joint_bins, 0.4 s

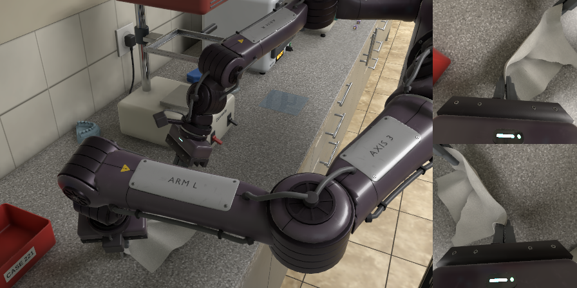R joints 88 -16 -109 54 -50 3 -73, 539 228 33, 21 35 -91, 85 -53 -1, 2. L joints 50 64 -46 69 -78 4 -151, 538 425 32, 21 -35 -91, -85 -53 1, 3. Torso joints 794. Camera 144 852 647, 35 -74 -57, -90 -43 2

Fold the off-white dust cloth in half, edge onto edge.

126 123 126 117 129 133 124 0 136 123 120 119 129 129 125 0 127
